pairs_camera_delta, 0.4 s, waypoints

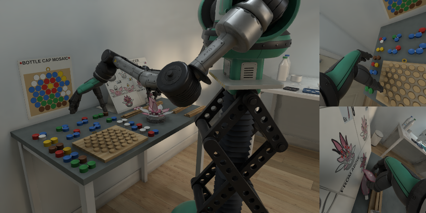R -47 -51 1526, -8 91 41, 68 -26 69, 21, tips 15 22 124, 15 72 125, 7 43 74, -10 40 66, -22 40 59. L -272 11 921, 0 95 32, 100 0 0, 96, tips 15 12 123, 21 -106 124, 4 -106 125, -13 -107 122, -28 -104 102. Base. Camera 476, 1 -95 -32

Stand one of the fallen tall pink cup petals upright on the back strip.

R: position x=+0 y=+0 z=+0 grip=-8 thumb thumb_x=+0 thumb_y=+5 thumb_z=+0 index index_x=+0 index_y=-5 index_z=+0 middle middle_x=+0 middle_y=+0 middle_z=+0 ring ring_x=+0 ring_y=+0 ring_z=-1 little little_x=+0 little_y=+0 little_z=-1 | L: position x=+0 y=+0 z=+0 rotation rx=+0.0 ry=-0.1 rz=+0.1 | base forward=+0 left=+0 turn_left=+0.0
